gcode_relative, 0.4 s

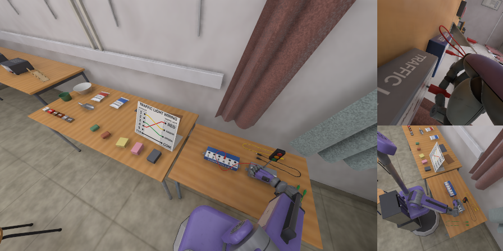R 550 -89 69, 88 28 -37, -30 95 2, 0, tips 17 37 104, 19 58 103, 7 32 71, -8 28 65, -17 31 57. Base. Head 23 49. Camera 27 201 927, 61 26 -75, 39 -92 0

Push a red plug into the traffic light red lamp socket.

G91 G1 X0.3 Y0.6 Z-2.6
